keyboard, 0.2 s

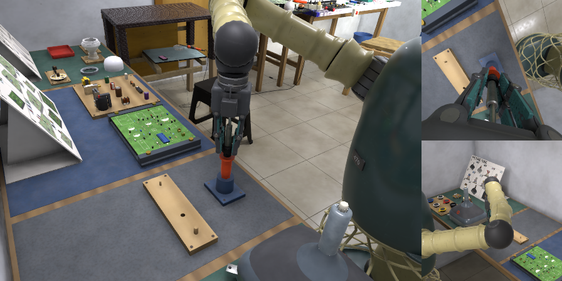R 55 410 610, 0 100 0, 99 0 -17, 24. Camera 567, 2 55 83, 100 -4 0

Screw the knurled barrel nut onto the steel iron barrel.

> f5 s1 x23
